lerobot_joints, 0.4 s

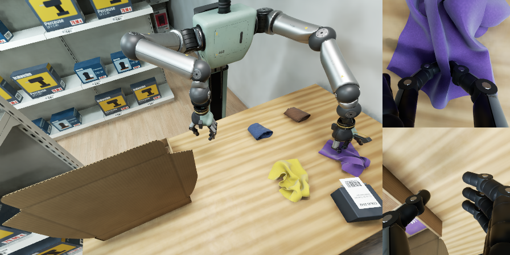R joints 126 52 -128 108 -76 18 81, 503 -331 185, 0 0 -100, 50 87 0, 45, tips 0 -32 145, 23 31 147, 0 31 147, -23 30 147. L joints 92 15 -128 46 -53 10 -139, 767 269 28, 29 12 -95, 4 -99 -11, 0, tips 0 8 146, 23 -90 139, 0 -9 148, -23 -89 140. Torso joints 735. Base. Camera 983 -494 805, -65 15 -74, 35 93 -12
{"right_j1.pos": 125.9, "right_j2.pos": 52.3, "right_j3.pos": -127.7, "right_j4.pos": 108.2, "right_j5.pos": -75.8, "right_j6.pos": 17.5, "right_j7.pos": 80.7, "right_grip.pos": 36, "right_thumb_x.pos": 0.0, "right_thumb_y.pos": -32.0, "right_thumb_z.pos": 145.1, "right_index_x.pos": 23.0, "right_index_y.pos": 30.5, "right_index_z.pos": 146.7, "right_middle_x.pos": 0.0, "right_middle_y.pos": 30.7, "right_middle_z.pos": 146.8, "right_ring_x.pos": -23.0, "right_ring_y.pos": 30.3, "right_ring_z.pos": 146.6, "left_j1.pos": 92.1, "left_j2.pos": 15.0, "left_j3.pos": -128.1, "left_j4.pos": 46.0, "left_j5.pos": -52.8, "left_j6.pos": 10.5, "left_j7.pos": -138.8, "left_grip.pos": 0, "left_thumb_x.pos": 0.0, "left_thumb_y.pos": 8.0, "left_thumb_z.pos": 146.3, "left_index_x.pos": 23.0, "left_index_y.pos": -90.5, "left_index_z.pos": 138.7, "left_middle_x.pos": 0.0, "left_middle_y.pos": -8.9, "left_middle_z.pos": 148.2, "left_ring_x.pos": -23.0, "left_ring_y.pos": -89.1, "left_ring_z.pos": 139.6, "t1.pos": 735.0, "forward.pos": 0.0, "left.pos": 0.0, "turn_left.pos": 0.0}

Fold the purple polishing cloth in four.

{"right_j1.pos": 125.9, "right_j2.pos": 52.4, "right_j3.pos": -127.7, "right_j4.pos": 108.2, "right_j5.pos": -75.8, "right_j6.pos": 17.5, "right_j7.pos": 80.7, "right_grip.pos": 36, "right_thumb_x.pos": 0.0, "right_thumb_y.pos": -31.4, "right_thumb_z.pos": 145.1, "right_index_x.pos": 23.0, "right_index_y.pos": 29.8, "right_index_z.pos": 146.7, "right_middle_x.pos": 0.0, "right_middle_y.pos": 30.8, "right_middle_z.pos": 146.7, "right_ring_x.pos": -23.0, "right_ring_y.pos": 29.6, "right_ring_z.pos": 146.5, "left_j1.pos": 97.1, "left_j2.pos": 17.2, "left_j3.pos": -126.9, "left_j4.pos": 50.2, "left_j5.pos": -56.7, "left_j6.pos": 12.5, "left_j7.pos": -139.0, "left_grip.pos": 0, "left_thumb_x.pos": 0.0, "left_thumb_y.pos": -1.0, "left_thumb_z.pos": 143.3, "left_index_x.pos": 23.0, "left_index_y.pos": -86.0, "left_index_z.pos": 140.9, "left_middle_x.pos": 0.0, "left_middle_y.pos": 4.1, "left_middle_z.pos": 143.2, "left_ring_x.pos": -23.0, "left_ring_y.pos": -85.1, "left_ring_z.pos": 141.6, "t1.pos": 735.1, "forward.pos": 0.0, "left.pos": 0.0, "turn_left.pos": 0.0}
